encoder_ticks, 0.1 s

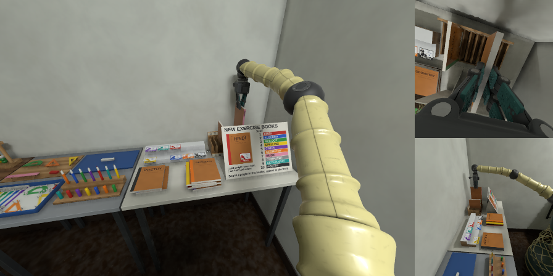R joints 126 43 42 39 -59 -96 6, 865 -701 333, 1 -2 -100, -32 -95 2, 11. Torso joints 488. Base. Head -29 28. Camera 131 -46 605, 77 -43 -47, -48 -88 0
3483,2537,2523,2494,1378,953,2115,11,488,0,0,2048,1719,2367

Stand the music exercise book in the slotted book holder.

3481,2540,2521,2503,1378,961,2119,0,486,0,0,2048,1719,2368
